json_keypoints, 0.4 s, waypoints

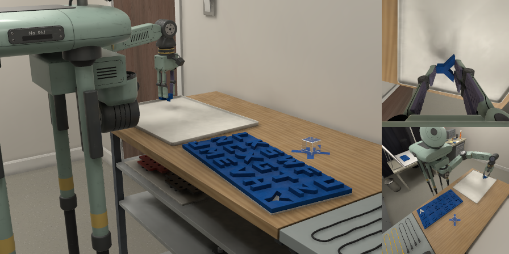R 607 393 67, 0 0 -100, -95 -30 0, 39. Base. Camera -283 -1284 517, 49 82 -30, 86 -51 -2
{"arm": {"points": [606.9, 393.3, 187.4, 634.8, 401.9, 67.4, 579.0, 384.2, 67.4]}, "base": [0.0, 0.0, 0.000]}

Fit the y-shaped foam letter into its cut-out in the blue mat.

{"arm": {"points": [581.1, 276.9, 199.0, 609.1, 272.1, 78.9, 552.6, 281.5, 79.0]}, "base": [0.0, 0.1, 0.000]}
